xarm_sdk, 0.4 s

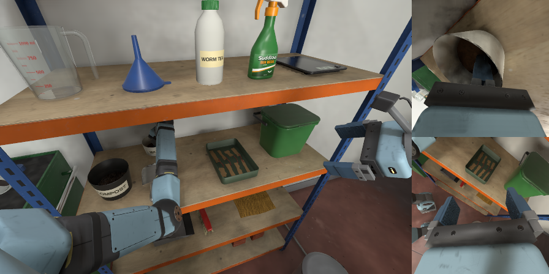R 543 -86 334, 34 75 -56, 91 -12 39, 94. L 637 580 31, -2 43 -90, 4 -90 -43, 0. Camera 144 39 579, 72 38 -58, 46 -89 0
right.set_servo_cartesian([543.1, -85.5, 333.6, 145.4, -46.7, 109.5])
right.set_gripper_position(850)
left.set_servo_cartesian([637.3, 579.6, 30.5, -154.4, -0.1, 2.5])
left.set_gripper_position(0)

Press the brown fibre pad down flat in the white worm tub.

right.set_servo_cartesian([544.2, -84.3, 333.0, 145.5, -46.6, 109.4])
left.set_servo_cartesian([637.4, 577.4, 45.5, -154.0, 0.1, 2.5])
